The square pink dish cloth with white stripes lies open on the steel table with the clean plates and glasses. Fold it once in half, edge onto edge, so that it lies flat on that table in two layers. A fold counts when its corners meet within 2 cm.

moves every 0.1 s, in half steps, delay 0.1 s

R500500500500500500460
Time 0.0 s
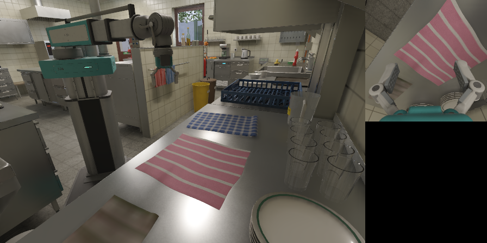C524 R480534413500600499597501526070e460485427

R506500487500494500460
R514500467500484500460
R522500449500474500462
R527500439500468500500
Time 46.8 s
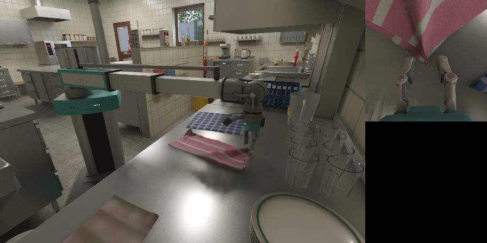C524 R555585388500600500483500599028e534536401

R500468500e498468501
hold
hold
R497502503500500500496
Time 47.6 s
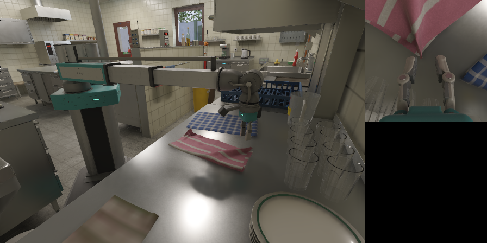C524 R550578392500600500484500599024e529529404

R422500554500502500500
R421500557500502500500
R419500559500502500500
R417500558500502500500
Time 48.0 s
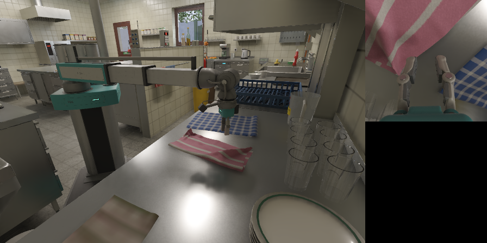C524 R534578403500600500485500599024e512529416

R417500558500502500500
R419500557500502500500
R424500553501502502500
R431500549501502502500
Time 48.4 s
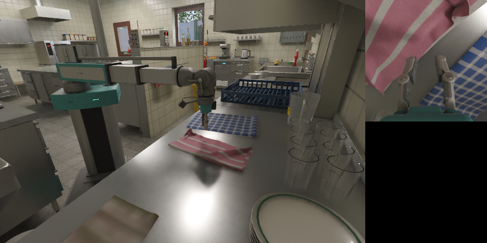C524 R516578416501600499487501599024e494529429

R444500540502502499500
R458500530502502499500
R476500517
hold
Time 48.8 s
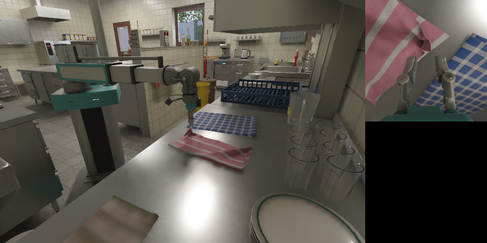C524 R503578425501600500488500599024e481529437

hold
hold
R503500501
R505500502
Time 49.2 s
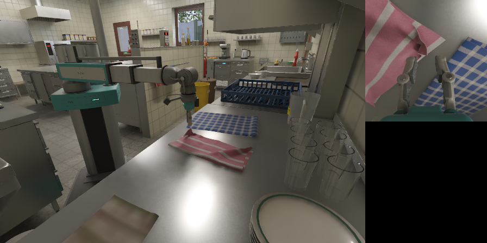C524 R502578426500600500488500599024e480529438

hold
hold
hold
R500506500
R500518500e501518502
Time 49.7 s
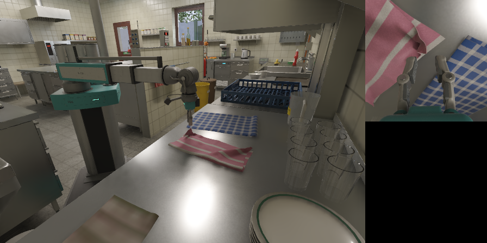C524 R503578426500600500488500599024e481529438

R500532500e501532502
R500538500e501538502
R500534500e501534502
R500518500e501518502
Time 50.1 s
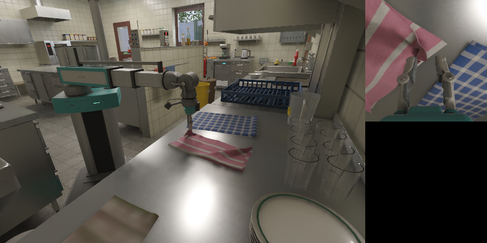C524 R503584426500600500488500599024e481535438

hold
hold
hold
hold
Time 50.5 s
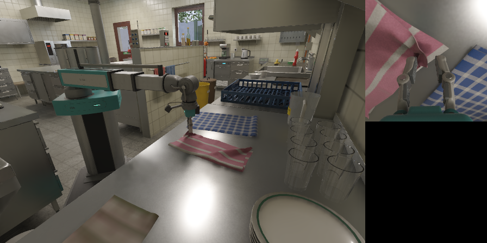C524 R503587426500600500488500599024e481538438

R500500500500500500476
hold
hold
hold
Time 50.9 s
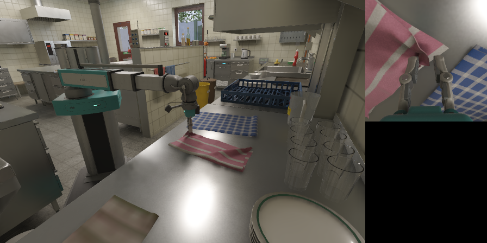C524 R503587426500600500488500599016e481538438

hold
hold
hold
hold
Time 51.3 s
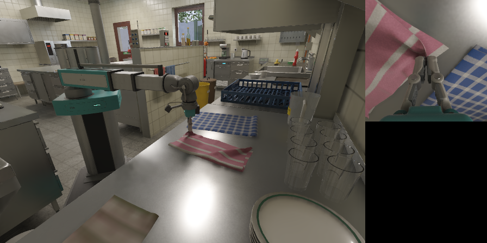C524 R503587426500600500488500599002e481538438

hold
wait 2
R491500522
R485500540
R488498530
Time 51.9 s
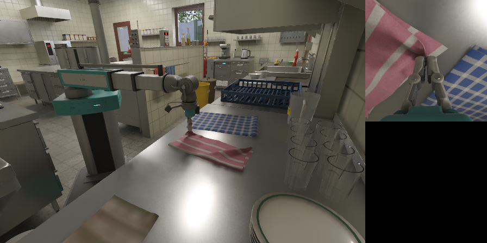C524 R502587428500600501488499599001e480538439

hold
hold
hold
hold
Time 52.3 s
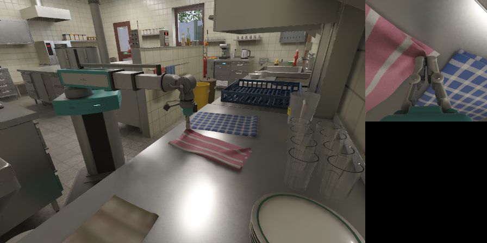C524 R501587432500600500488500599001e478538443

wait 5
R500502500
R500510500e501510502
R500518500e501520502
R500520500e501522502
R500512500e501512502
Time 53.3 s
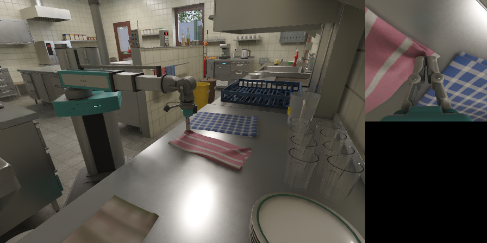C524 R501589432500600500488500599001e478540443

hold
hold
hold
R499500509
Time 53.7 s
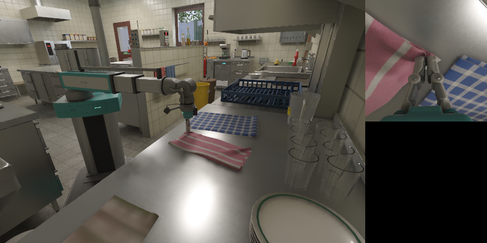C524 R501590432500600500488500599001e479541443

R499500515
R500500513
hold
hold
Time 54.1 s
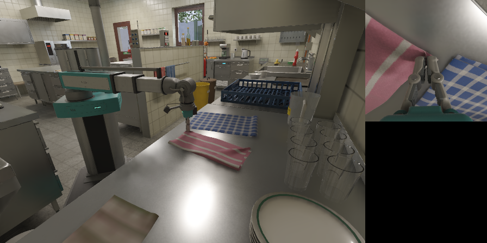C524 R501590434500600500488500599001e478541445

hold
R500500500500500500526
hold
hold
hold
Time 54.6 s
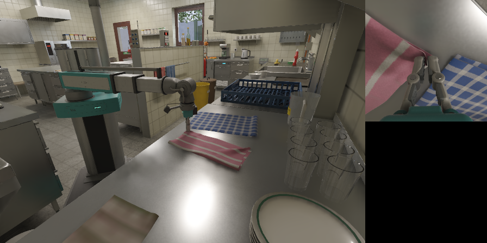C524 R501590434500600500488500599006e478541445

hold
hold
hold
hold
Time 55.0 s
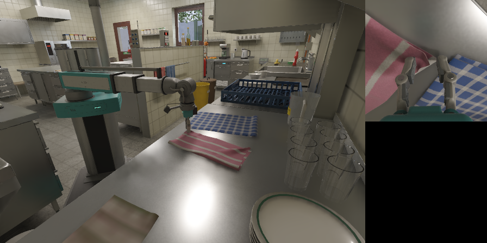C524 R501590434500600500488500599028e478541445

R500496500
R500484500e500484500
R500468500e500468500
R500452500e500460500
R500446500e500456500
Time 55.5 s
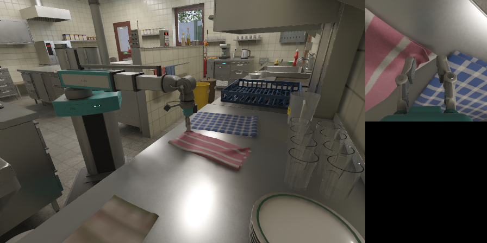C524 R501587434500600500488500599028e478538445

R500442500e500456500
R500446500e500456500
R500456500e501456502
R500472500e501474502
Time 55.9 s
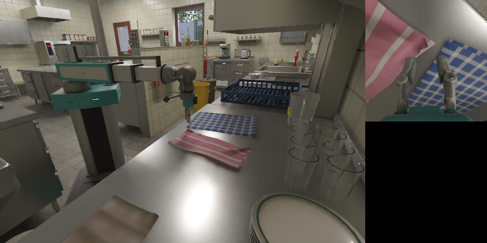C524 R501577434500600500488500599028e478528445

hold
R500502500
hold
hold
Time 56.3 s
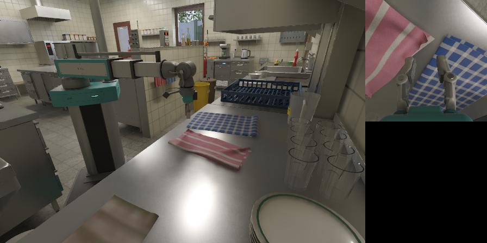C524 R501573434500600500488500599028e478524445

R499500498500500500472
R501500496
R501500496
hold
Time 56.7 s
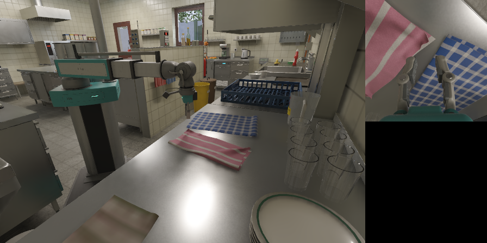C524 R501573433500600500488500599022e478524444

hold
hold
hold
hold
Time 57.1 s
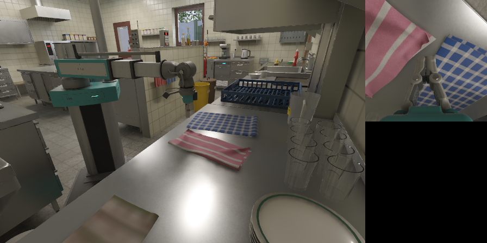C524 R501573433500600500488500599000e479524444

R500504500
R500516500e501518502
R500534500e501532502
R500548500e501542502
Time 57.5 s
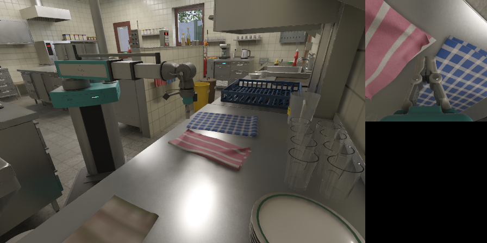C524 R501576433500600500488500599000e479526444

R500556500e500546500
R500556500e500544500
R500556500e500544500
R500550500e500544500
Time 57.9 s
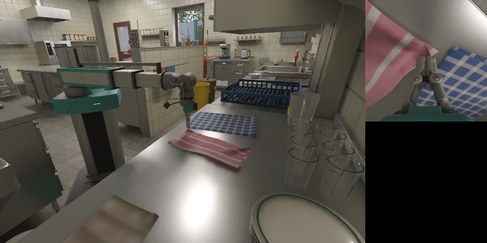C524 R501586433500600500488500599000e479536444

R500538500e500538500
hold
hold
hold
